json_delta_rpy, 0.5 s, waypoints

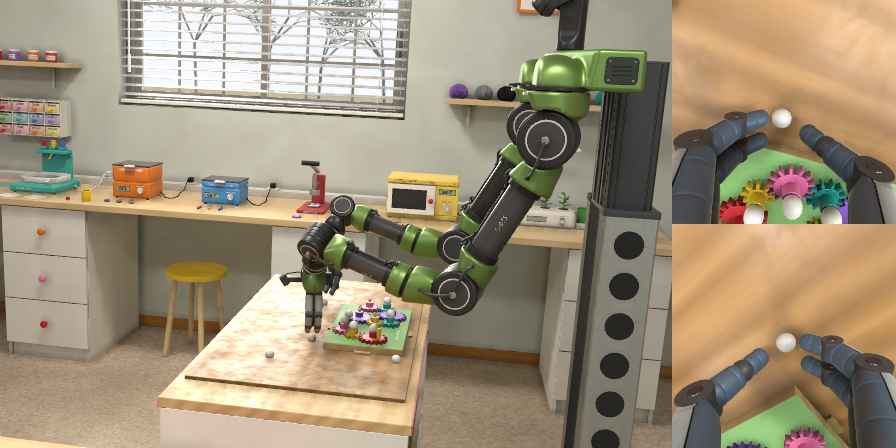R 615 -246 812, 0 1 -100, -50 -87 -1, 28, tips 0 -23 146, 12 22 146, -12 22 147. L 590 51 813, 0 0 -100, 24 -97 0, 28, tips 0 23 145, 12 -22 146, -12 -22 146. Base. Camera 255 1837 1434, 16 -97 -20, -98 -17 4

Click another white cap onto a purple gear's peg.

{"right": {"position": {"x": 0.1, "y": 0.1, "z": 0.0}, "thumb": {"thumb_x": 0.0, "thumb_y": 0.1, "thumb_z": 0.0}, "index": {"index_x": 0.0, "index_y": 1.0, "index_z": -0.1}, "middle": {"middle_x": 0.0, "middle_y": -0.1, "middle_z": 0.1}}, "left": {"position": {"x": -0.4, "y": 0.2, "z": -25.2}, "grip": 0.21, "index": {"index_x": 0.0, "index_y": -0.1, "index_z": -0.1}, "middle": {"middle_x": 0.0, "middle_y": -0.1, "middle_z": -0.1}}, "base": {"forward": 0.1, "left": -0.1, "turn_left": 0.0}}
